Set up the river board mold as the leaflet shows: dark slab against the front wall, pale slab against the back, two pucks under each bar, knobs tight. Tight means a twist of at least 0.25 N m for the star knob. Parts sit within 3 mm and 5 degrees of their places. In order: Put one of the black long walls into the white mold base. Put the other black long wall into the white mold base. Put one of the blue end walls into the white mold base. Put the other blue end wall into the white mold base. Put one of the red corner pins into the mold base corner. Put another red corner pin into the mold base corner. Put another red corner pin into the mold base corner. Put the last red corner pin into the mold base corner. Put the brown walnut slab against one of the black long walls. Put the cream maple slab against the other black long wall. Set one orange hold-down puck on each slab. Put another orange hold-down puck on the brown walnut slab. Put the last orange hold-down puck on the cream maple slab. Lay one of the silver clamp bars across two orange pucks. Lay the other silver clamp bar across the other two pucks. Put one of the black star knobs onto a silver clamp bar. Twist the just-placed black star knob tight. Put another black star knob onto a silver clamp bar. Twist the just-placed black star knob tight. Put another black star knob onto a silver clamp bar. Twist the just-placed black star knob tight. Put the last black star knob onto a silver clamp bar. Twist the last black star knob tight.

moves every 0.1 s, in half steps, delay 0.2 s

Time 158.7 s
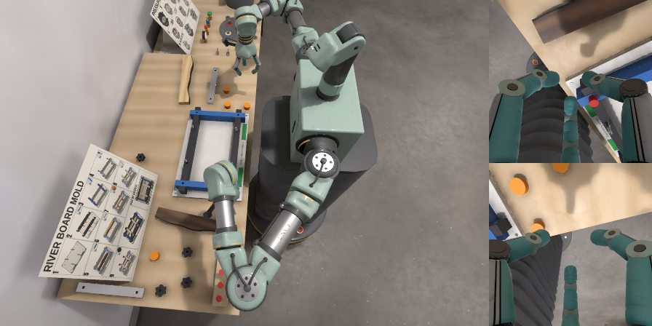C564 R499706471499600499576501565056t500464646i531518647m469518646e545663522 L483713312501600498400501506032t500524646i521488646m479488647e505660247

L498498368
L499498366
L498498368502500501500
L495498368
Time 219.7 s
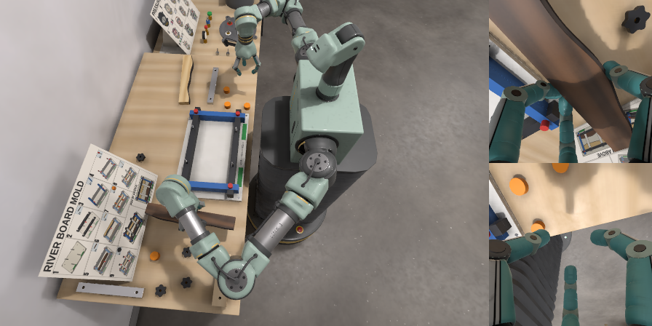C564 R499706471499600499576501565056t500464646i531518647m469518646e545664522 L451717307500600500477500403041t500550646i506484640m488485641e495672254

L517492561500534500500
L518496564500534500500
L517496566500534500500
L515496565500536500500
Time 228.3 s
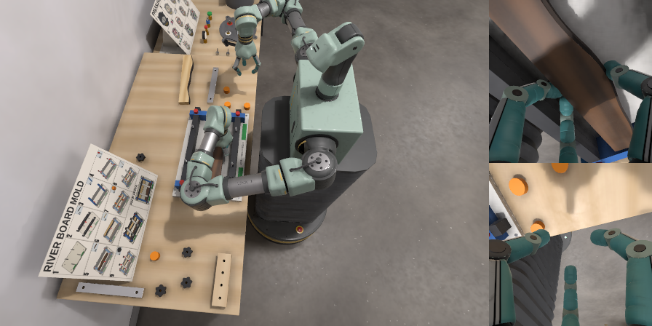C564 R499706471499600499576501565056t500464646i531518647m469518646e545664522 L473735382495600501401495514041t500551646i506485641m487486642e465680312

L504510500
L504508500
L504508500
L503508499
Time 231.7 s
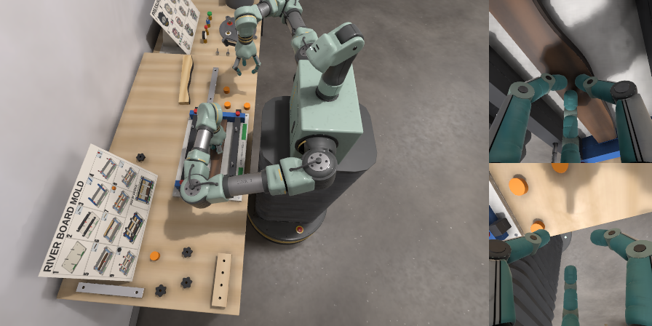C564 R499706471499600499576501565056t500464646i531518647m469518646e545665522 L468733384500600500400500508012t500515646i512493646m488493646e465679314

hold
L502502496
hold
L502504496
L501498498
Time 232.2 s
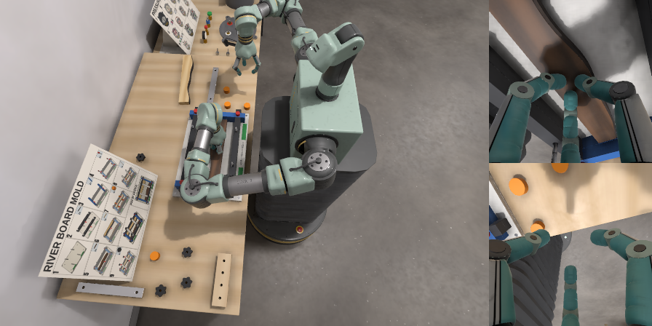C564 R499706471499600499576501565056t500464646i531518647m469518646e545665522 L468734384500600500400500508014t500515646i513493647m487493647e465680314

hold
Lm500499500
hold
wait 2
L502498496
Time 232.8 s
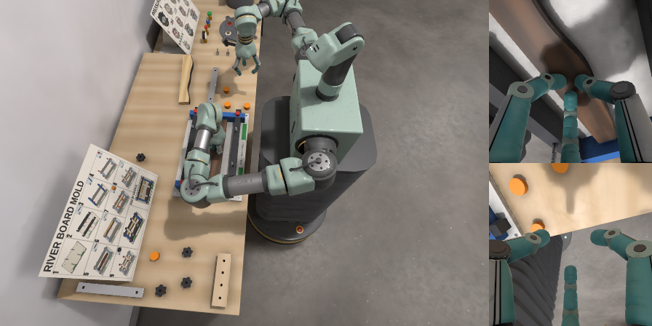C564 R499706471499600499576501565056t500464646i531518647m469518646e545665522 L468734384500600500400500508014t500515646i513493647m487492646e465680314

L502500496
L502502496
L502504496
L504504497
L505504498
L508504498
L511504497
L514504496m500500501
L518504496i501498501
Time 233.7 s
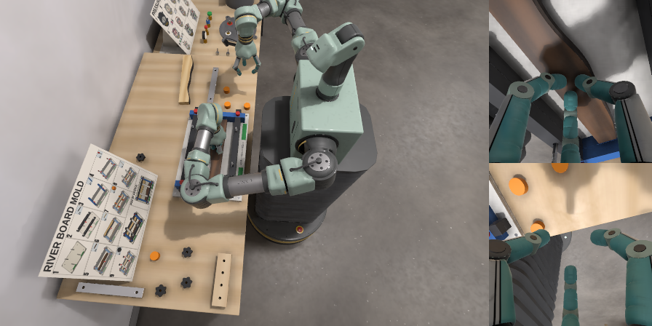C564 R499706471499600499576501565056t500464646i531518647m469518646e545665522 L468734383499600500400499508014t500515646i513493646m487493646e465680313

L520504497
L521504495i501497501m499498501
L522504496
L522504496m498497501
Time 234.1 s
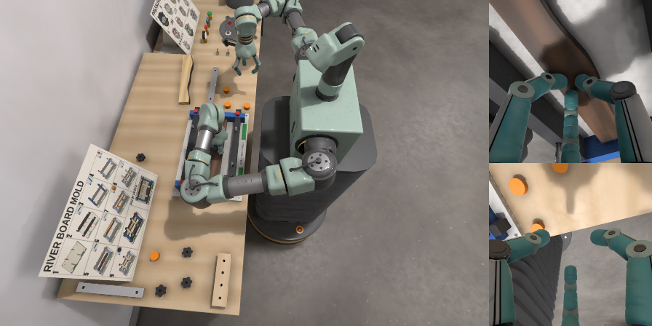C564 R499706471499600499576501565056t500464646i531518647m469518646e545665522 L470734383499600500400499508012t500515646i513494646m488494646e465680313

L522504496t500500501
L522504496i502497502
L522504496m498497502
L522504496m498498501
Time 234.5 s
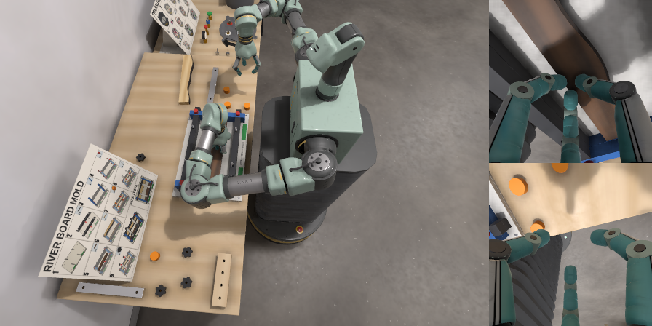C564 R499706471499600499576501565056t500464646i531518647m469518646e545665522 L473734383499600500400499508013t500515647i512493646m488493646e465680314

L522504496t500499500i500501500m500501500
L522504496i499502499
L521504495
L518504496m501501499
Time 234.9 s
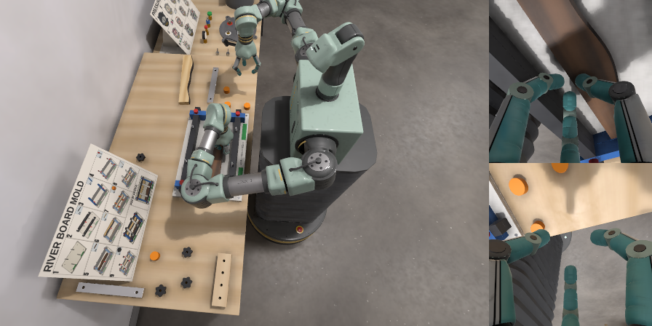C564 R499706471499600499576501565056t500464646i531518647m469518646e545665522 L475733383499600500400499508017t500516647i514490648m486491648e465681314

L516504495t500498499
L514504496
L511504497
hold
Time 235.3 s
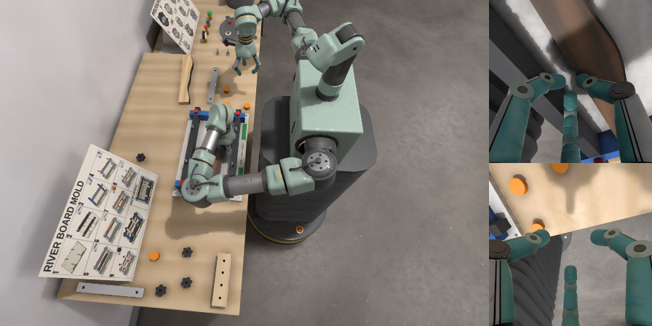C564 R499706471499600499576501565056t500464646i531518647m469518646e545665522 L478733383499600500400499508015t500516647i513492647m487492647e465681314

hold
Lt500501501m500498501
Lm500497501
hold
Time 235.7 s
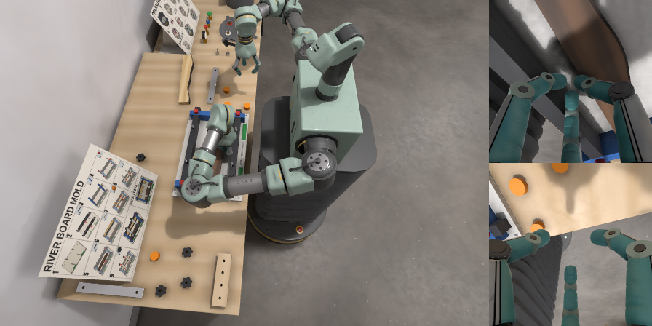C564 R499706471499600499576501565056t500464646i531518647m469518646e545665522 L479734383500600500400500508012t500514646i513494647m487494646e465682314

Li500498500m500496501
Lt500502500
L501498498
L501494498t500503500i500497500m500495500
L499490497
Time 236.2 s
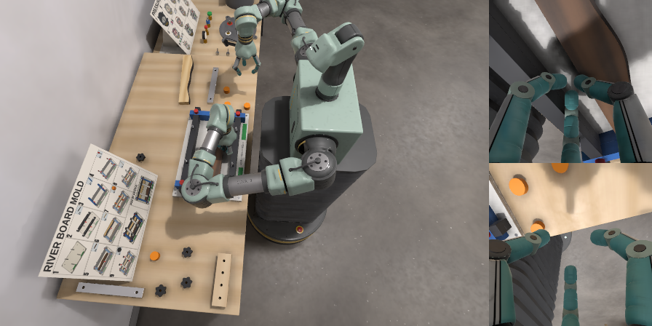C564 R499706471499600499576501565056t500464646i531518647m469518646e545665522 L479734383500600500400500508012t500514646i513494646m487494647e465682314

L496484498t500502501
L490480497
L476478499501500503500t500499500i500501500m499498500
L461482497500500504500m499501500
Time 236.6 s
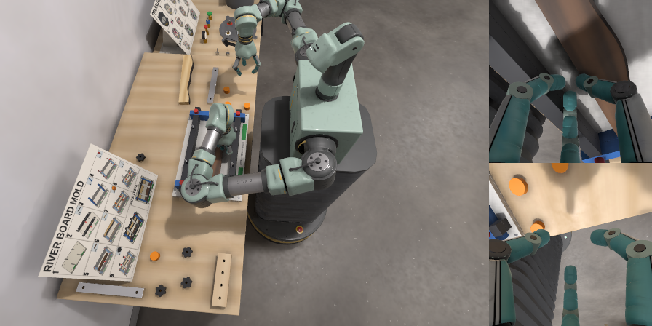C564 R499706471499600499576501565056t500464646i531518647m469518646e545665522 L478733383500600500400500508015t500516646i513491646m487492646e465681314

L449490498501500507500m500503500
L444496500501498507500
L441498500502500510500
L438498501502498510500
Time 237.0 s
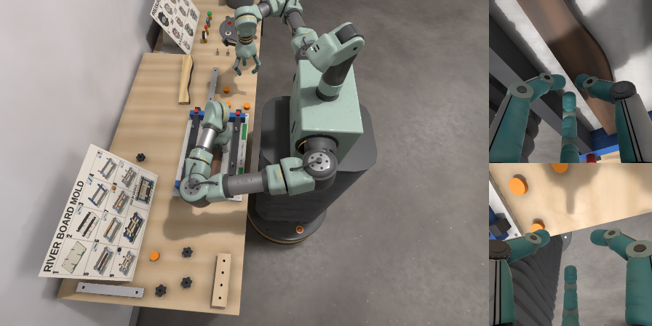C564 R499706471499600499576501565056t500464646i531518647m469518646e545665522 L473731383498600500400498508015t500515647i513492646m487491647e464678314

L440498502502500510500
L443502501502500510500
L455510499501500507500
L470522497
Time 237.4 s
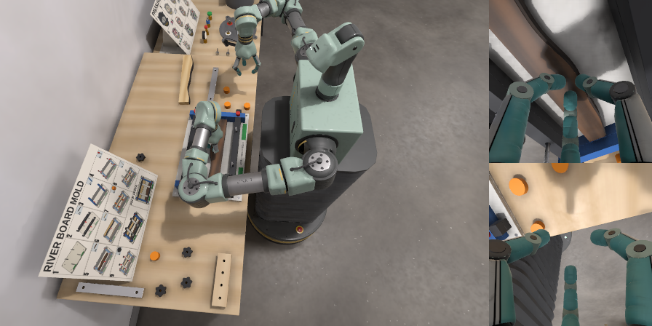C564 R499706471499600499576501565056t500464646i531518647m469518646e545665522 L464731383494600500400494507014t500515647i513492646m487492647e464676313

L487530495
L497532496
L502526496
L503518499
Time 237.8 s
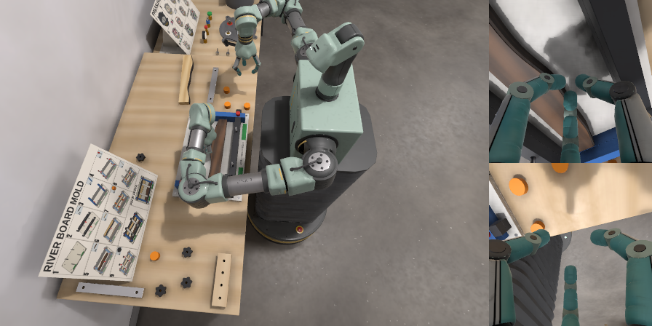C564 R499706471499600499576501565056t500464646i531518647m469518646e545665522 L456734384490600500401490507014t500515647i513492646m487492647e464677313

hold
L503504499
hold
Lm499498500
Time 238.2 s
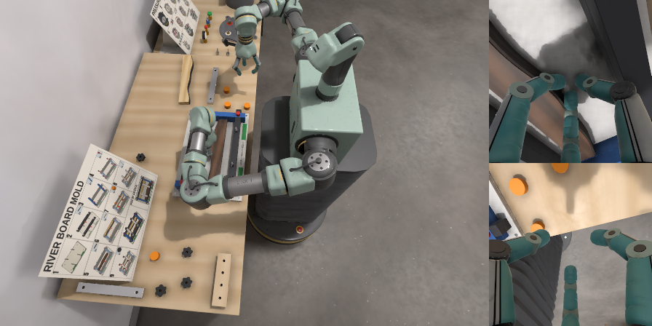C564 R499706471499600499576501565056t500464646i531518647m469518646e545665522 L456737383490600500401490507014t500515647i513492646m487494646e465679313

hold
Lm499497501
hold
L507500499499500497500
L510498498500500496500m498497501
L512498499499500493500
L513496498498500490500
L513496498498500490500m499498501
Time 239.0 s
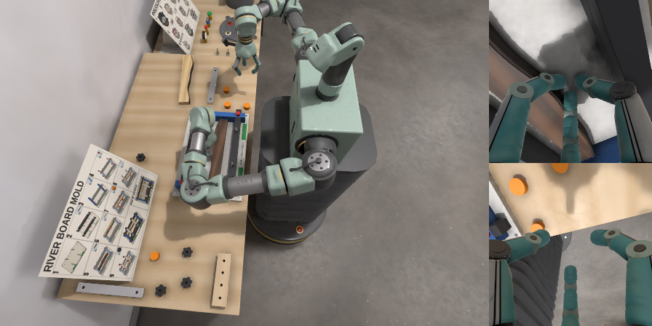C564 R499706471499600499576501565056t500464646i531518647m469518646e545665522 L456738384491600501401491507014t500515647i513492646m487493646e465679313

L514496499499500488500
L513496500499500488500m500499501
L513496500499500488500
L513496498498500490500m501500500
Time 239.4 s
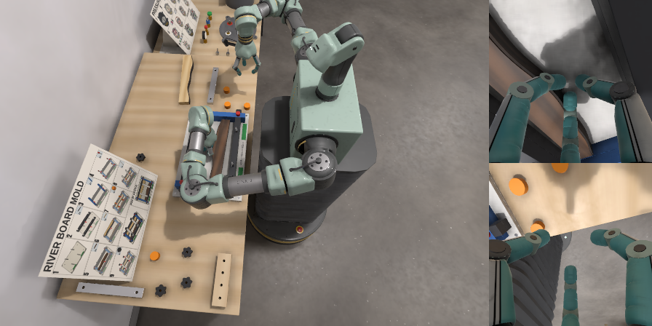C564 R499706471499600499576501565056t500464646i531518647m469518646e545665522 L458737384497600500400497507015t500515647i513492646m486491647e465679313

L514496496500500491500
L514498494500500491500m501500499
L514498494500500491500m501501499
L514500496
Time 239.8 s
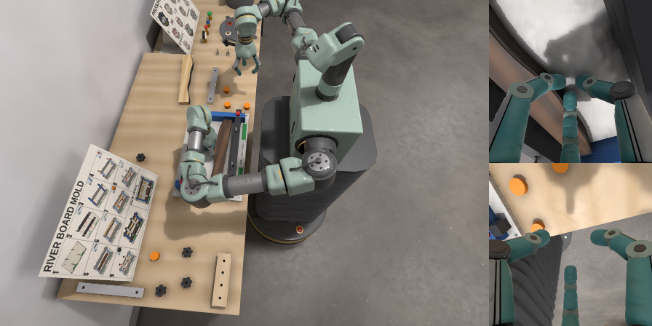C564 R499706471499600499576501565056t500464646i531518647m469518646e545665522 L460737384503600499400503507015t500515647i513492646m486491648e465680314

L515498497
L515498497
L515498497
L514498496
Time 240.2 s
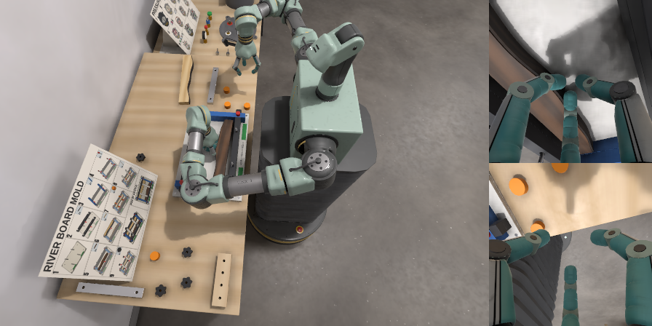C564 R499706471499600499576501565056t500464646i531518647m469518646e545665522 L462737383507600499401507507014t500515647i513493646m487492647e465680313

L514498496
L513498498
L513498498
L513498498
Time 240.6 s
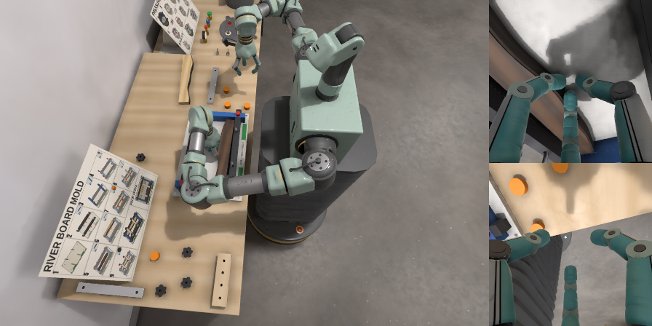C564 R499706471499600499576501565056t500464646i531518647m469518646e545665522 L464737383507600499401507507014t500515647i513493646m487493647e465681313

L513500498
L513500498
L511498497
L511496497
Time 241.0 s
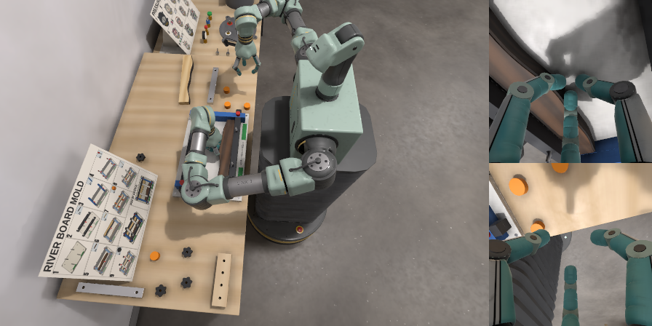C564 R499706471499600499576501565056t500464646i531518647m469518646e545665522 L466737383507600499401507507014t500515647i513492646m487493646e465681313

L511496497
L511496497m500497501
L511496497m500496501
L513496498m499495501
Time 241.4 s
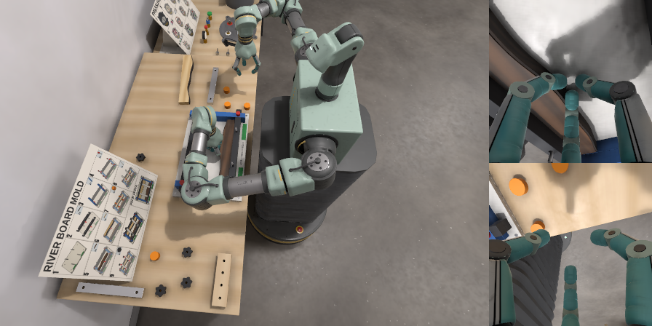C564 R499706471499600499576501565056t500464646i531518647m469518646e545665522 L467737383507600499400507507013t500515647i513494646m487495646e465681313

Li501496501m499494501
L514498499m499492501
L515498497i501495502
L504498497500500500500i500494502m499491502
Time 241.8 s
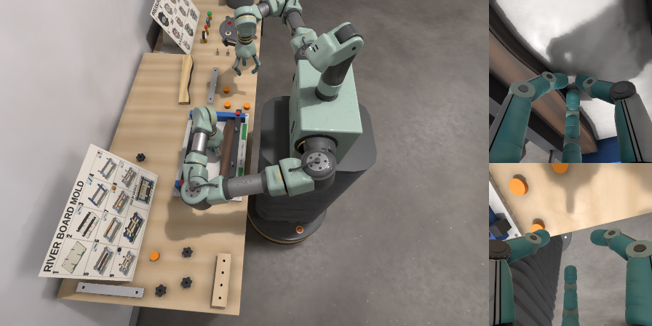C564 R499706471499600499576501565056t500464646i531518647m469518646e545664522 L467737383507600499400507507012t500515647i513496646m487497646e465681313

Li500493502m499490503
Li500492501m499489503
Li500493501m499490502
hold
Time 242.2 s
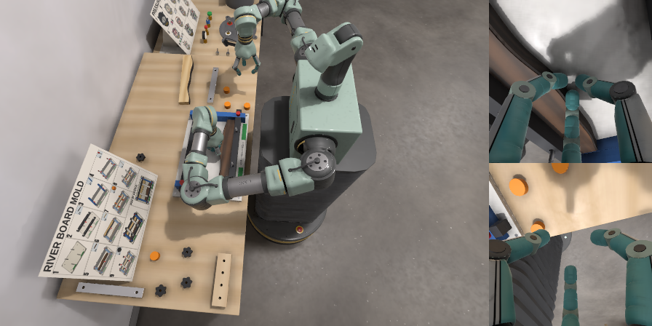C564 R499706471499600499576501565056t500464646i531518647m469518646e545664522 L467737383506600499400506507013t500515647i513494647m487495646e465681313

Lm499490502
L508498498
L506494497
L504488497i500495500
L499476497m499491501
L497462496500500500500i501496500
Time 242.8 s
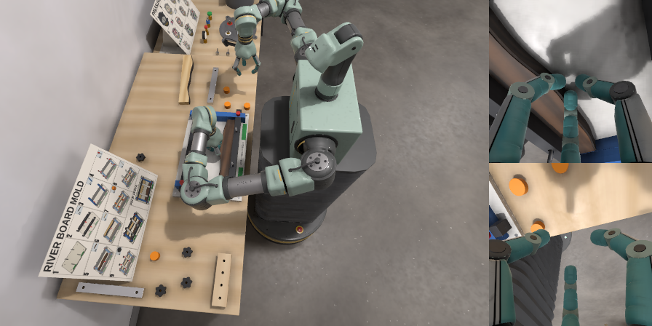C564 R499706471499600499576501565056t500464646i531518647m469518646e545664522 L466737383506600500400506507014t500515647i513492647m487493647e465681313

L498446499499496502500i501498500
L502430501500492504500i500503500
L504414502501490507500i500504499m500505499
Ri501500500m499500500 L505404498501488507500i500504500m500507499
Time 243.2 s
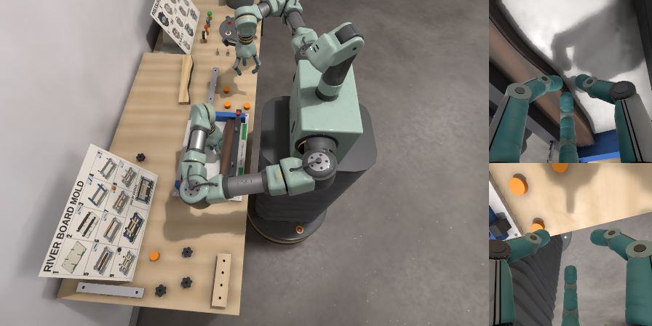C564 R500706471499600499576501565056t500464646i531518647m469518646e545664522 L466732383506600499400506506020t500515647i513488647m487485648e464678313

R496498500500502500500 L500400487501486507500m501507499
R490498502500504500500t500499500i502501500m499501500 L494408469501482507500t500501500i501500500m499503499
R479498505500506500500i501501500 L480432444500478504500m499501500
R471500507500510500500t500497500i502501500m498501500 L468460420499474502500t500503500i502499500m498499500
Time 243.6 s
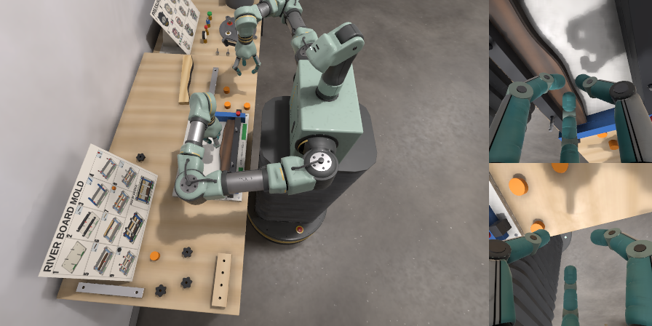C564 R499706471499600499576501565056t500464646i531518647m468518646e545665522 L466718383502600500400502500016t500515647i514492647m486491647e463668313

R458500511500512500500 L458482401500472500500i502499500
R447502515500516500500t500497500i503502500m497502500 L454494390500470500500t500503500i503499500m497499500
R432502521502520501500 L453500384500470500500i502499500m498499500e532506401
R422502527502522501500t500496500i504502500m496502500 L452502382499470502500t500503500i503498500m497498500
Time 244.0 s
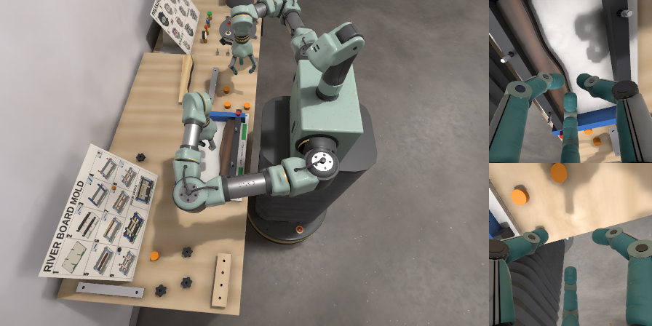C564 R495706473500600499579501562061t500461646i533519647m467519646e542666522 L461709372500600500401500486019t500518647i515491647m485491647e465662302

R417504528502524501500 L447504382499472502500
R417506528500524500500t500496500i504502500m496502500 L446504381500472500500t500503500i503498500m497498500
R418506527502524501500 L442504379500472500500i502499500m498499500
R417508528502524501500t500496500i504502500m496502500 L442502379500470500500t500503500i503499500m498499500
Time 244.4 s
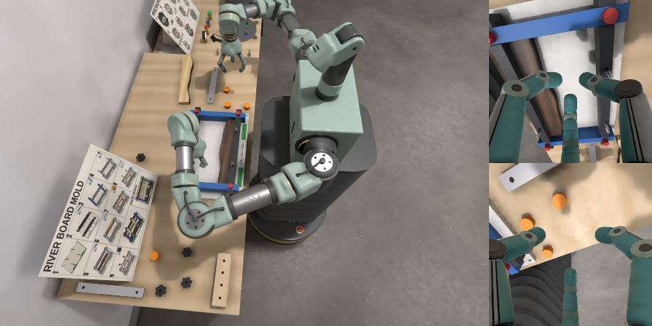C564 R482707477500600499586501552068t500457646i537521647m463521646e535667520 L453709353500600500405500469026t500521647i518490647m482489647e471662286

R418508527501524503500i503502500 L445498378499470502500t500502500i502499500m498499500
R416510526502524501500t500496500i504502500m496502500 L448494380500470500500t500503500i503498500m497499500
R415506523501524503500i503502500 L450494381500472500500i502499500m498499500
R416504521502524501500t500496500i504502500m496502500 L450494381500472500500t500503500i502498500m497498500
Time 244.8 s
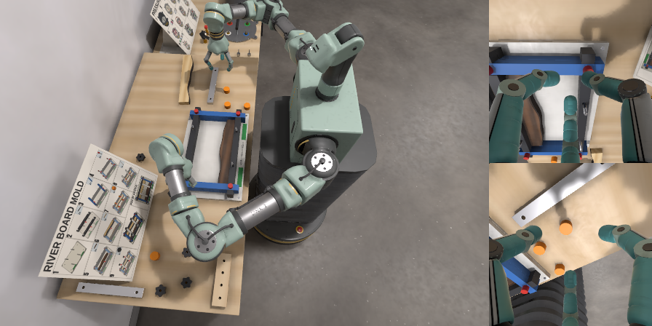C564 R468709482500600499592500539077t500453646i540523647m460523646e527669517 L443710333500600500411501454032t500524647i521488647m480488647e478662272

R416502521499524502500m497502500e438494467 L447496382499472502500
R417500524502524501500t500496500i504502500m496503500 L447498382499470502500t500503500i503498500m497498500e520498475
R418502527502524501500e439480465 L449496382497470501500i502499500
R421508529502524501500t500496500i503502500m497502500 L454496383498470499500t500503500i503499500m498499500
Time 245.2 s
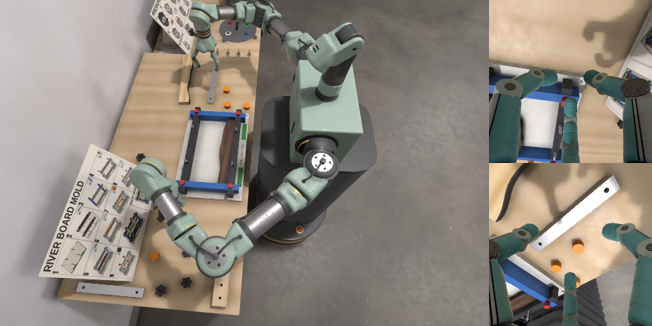C564 R454710486500600499597500526086t500449646i544525647m456525646e517669512 L434710314501600501420501440038t500527647i523486647m476486647e484660264

R424514528501524503500 L452496382500472500500
R430516526501522503500t500497500i502502500m497501500 L454496383499472502500t500502500i502499500m498499500
R438526524501518503500m498501500 L458510392499472502500
R449538520500514500500 L464528406499476502500i501499500
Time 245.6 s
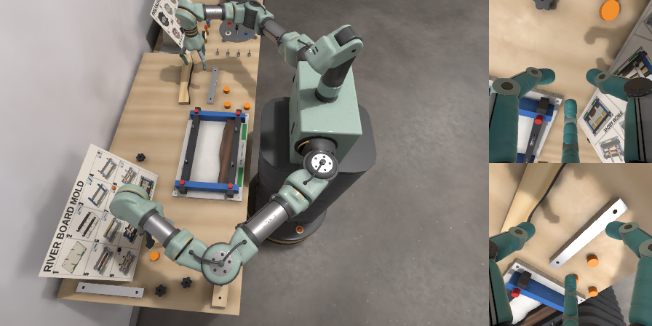C564 R442712490500600500599500514093t500446646i547527647m453527646e508667507 L426710296501600500430501429044t500530647i526485647m474485647e487660261

R455552517 L472552429499484502500
R462560512i501500500 L479568450
R469564511 L486576467
R477562508 L489572478
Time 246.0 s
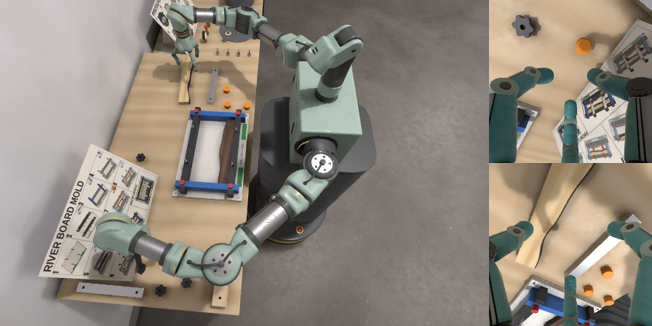C564 R430718494500600499600500503097t500443646i549528647m451528646e500669501 L418713277501600501442501418047t500532647i527484647m473484647e487661261

R485552508 L494562486
R489542503 L498550492
R492530502 L500536496
R495520502 L501524498
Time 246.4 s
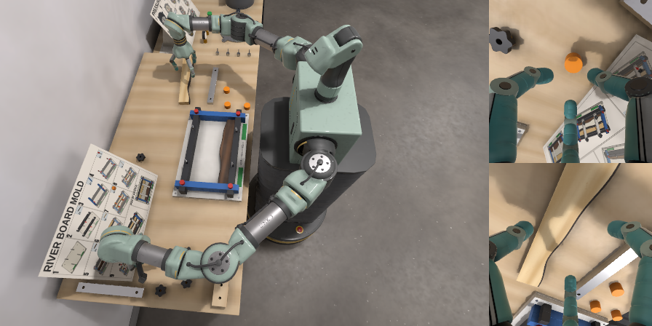C564 R425729496500600499600500503097t500443646i549528647m451528646e496673496 L415726273500600500443501418047t500532647i527484647m473484647e486667262

R497510501 L501512498
hold
hold
R504498500
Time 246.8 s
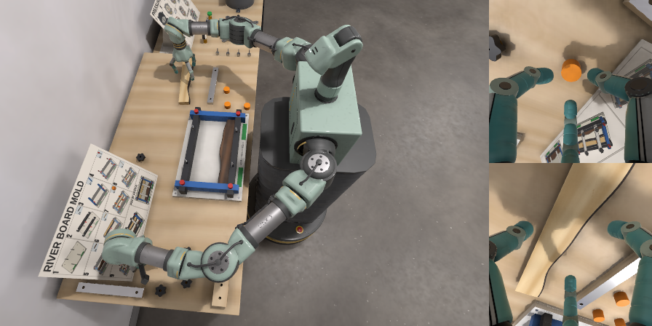C564 R424733496500600499600500503097t500443646i549528647m451528646e495676494 L415731272500600500443500418047t500532647i527484647m473484647e486670263

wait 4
R503496499 L504496502
hold
hold
L504496502
hold
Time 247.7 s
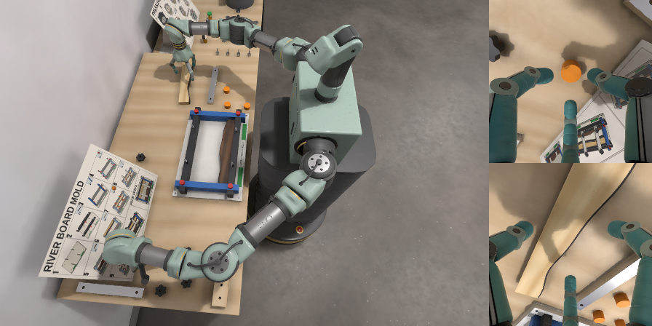C564 R423733496500600500600500503097t500443646i549528647m451528646e495676494 L415731272500600500443500418047t500532647i527484647m473484647e486670263

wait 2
R503502499
R503508499
R502516496
R500522496500498500500
R500528496
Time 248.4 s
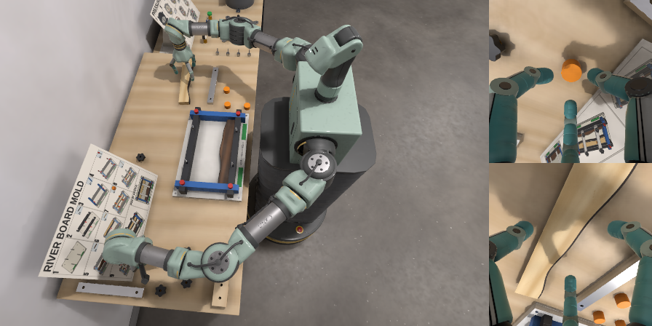C564 R423734496500600500600501503097t500443646i549528647m451528646e495676494 L415731272500600500443500418047t500532647i527484647m473484647e486670263

R500532496
R501530498
R503524499
R504518502
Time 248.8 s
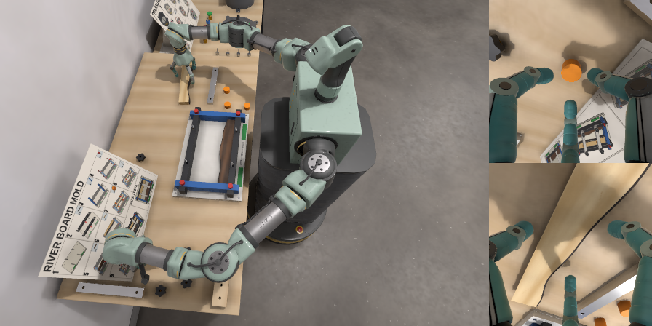C564 R423739496500600500600500504097t500443646i549528647m451528646e494678493 L415731272500600500443500418047t500532647i527484647m473484647e486670263

R503514499
hold
hold
hold
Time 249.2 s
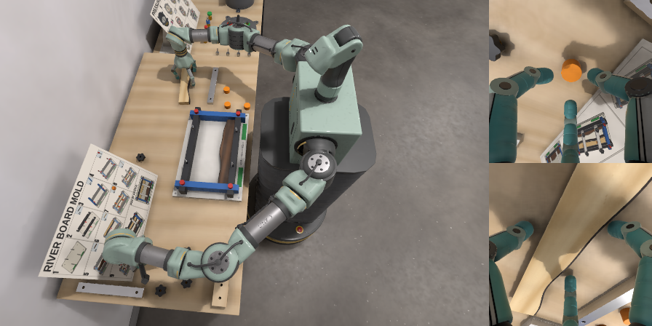C564 R423742496500600500600500504097t500443646i549528647m451528646e494680492 L415731272500600500443500418047t500532647i527484647m473484647e486670263

hold
Rt500505500i496498500m505497500
hold
Ri496498500m505497500
Rt500503500i496498500m505497500
Rt500505500i496498500m505498500
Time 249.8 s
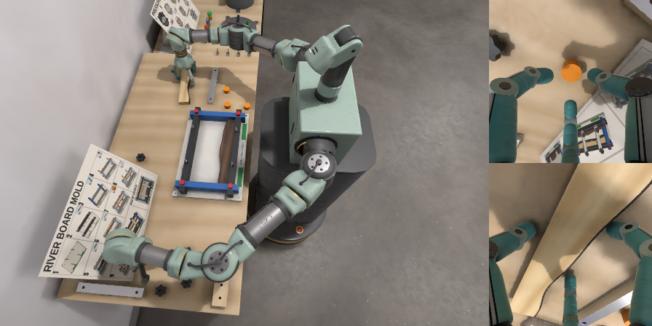C564 R423743496500600500600500504090t500447646i547527647m454526646e494681492 L415731272500600500443500418047t500532647i527484647m473484647e486670263

Ri496498500m504498500
Rt500505500i496498500m504498500
Rt500505500i496497500m504497500
Rt500505500i496497500m504497500
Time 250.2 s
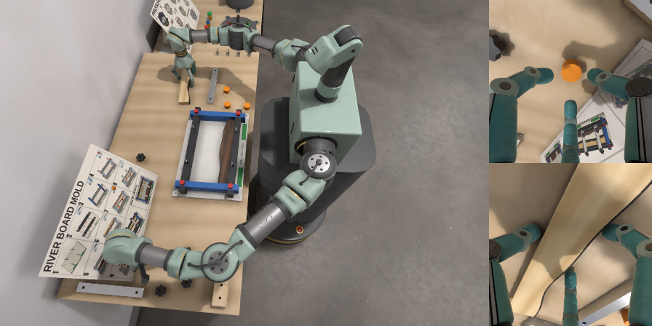C564 R423743496500600500600500504080t500452646i542525647m459524646e494681492 L415731272500600500443500418047t500532647i527484647m473484647e486670263

Rt500504500i496497500m504497500
Rt500499500i495498500m504498500
Ri495498500m504498500
Ri495498500m504498500
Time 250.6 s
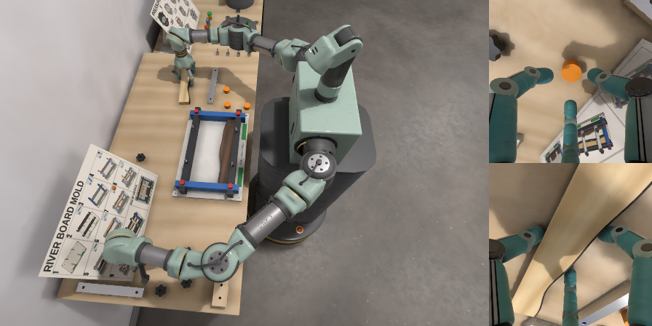C564 R423743496500600500600500504070t500457646i538521647m464521646e494681492 L415731272500600500443500418047t500532647i527484647m473484647e486670263

Ri496497500m504498500
Ri496497500m504498500
Ri495497500m504498500
Ri495497500m504498500
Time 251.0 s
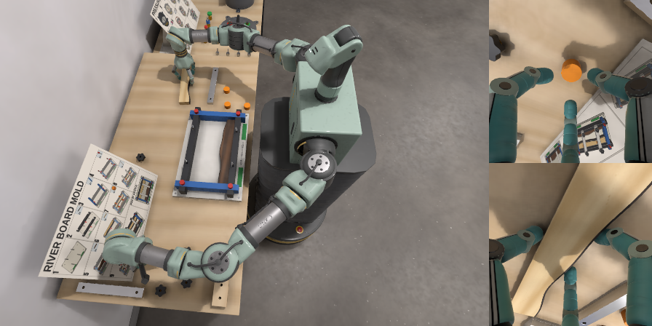C564 R423743496500600500600500504063t500455646i533519647m468518646e494681492 L415731272500600500443500418047t500532647i527484647m473484647e486670263

Ri495497499m504498500
Ri495496499m504498500
Rm504497500
Ri496496500m504497500
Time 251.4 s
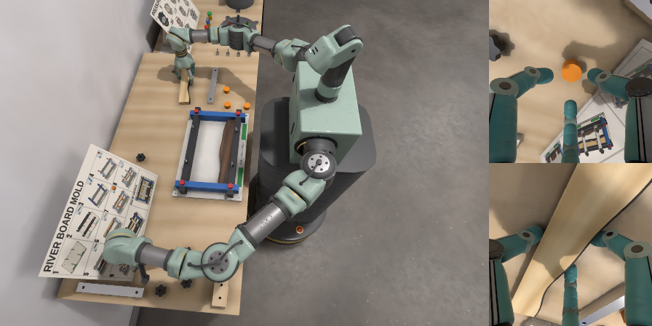C564 R423743496500600500600500504057t500455646i528518647m473516646e494681492 L415731272500600500443500418047t500532647i527484647m473484647e486670263

Ri496497500m500499500
Ri496496500m499500500
Ri495496500
hold
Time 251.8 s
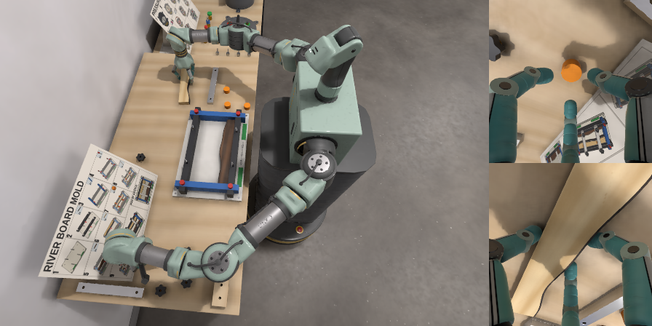C564 R423743496500600500600500504053t500454646i524516647m476514647e494681492 L415731272500600500443500418047t500532647i527484647m473484647e486670263

Ri495495499
Rt500501500i494495499
Ri494495499
Rt500501500i494494499
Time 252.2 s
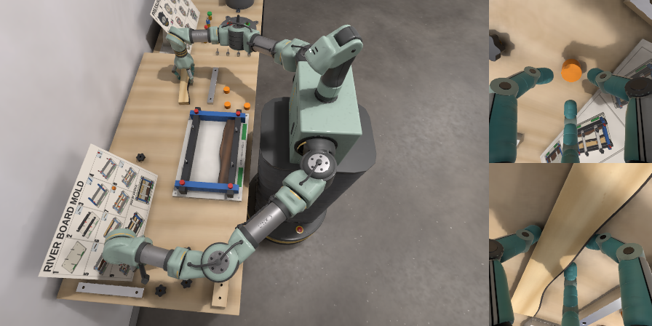C564 R423743496500600500600500504051t500453646i521514648m475514647e494681492 L415731272500600500443500418047t500532647i527484647m473484647e486670263

Ri494494499
Rt500501500i494494499
Rt500501500i494494499
Ri493493498
